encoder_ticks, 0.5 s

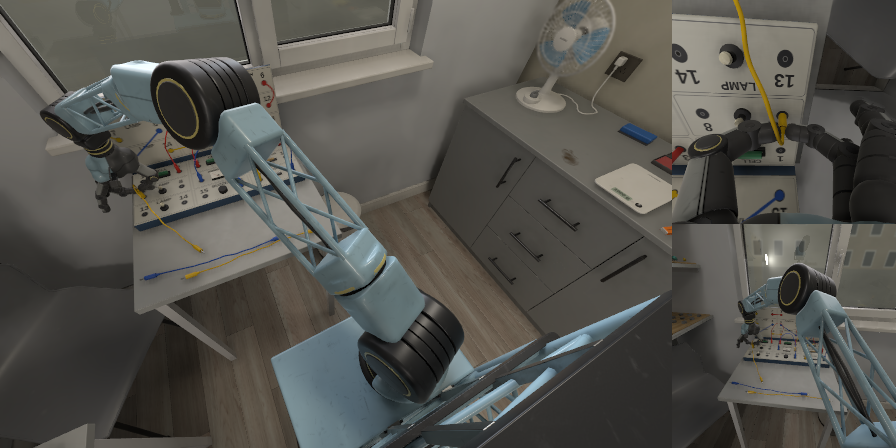R joints -20 52 22 63 -23 61 -44, 826 444 59, 13 2 -99, 5 100 3, 4, tips 0 -16 158, 30 95 176, 0 11 160, -30 94 176. Torso joints 330. Base. Camera 5 169 693, 54 -27 -80, -46 -89 0
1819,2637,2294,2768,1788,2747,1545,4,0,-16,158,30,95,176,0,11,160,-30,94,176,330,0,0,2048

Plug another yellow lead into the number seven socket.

1820,2630,2295,2765,1792,2758,1542,7,0,-17,158,30,95,176,0,13,160,-30,94,176,329,0,0,2048
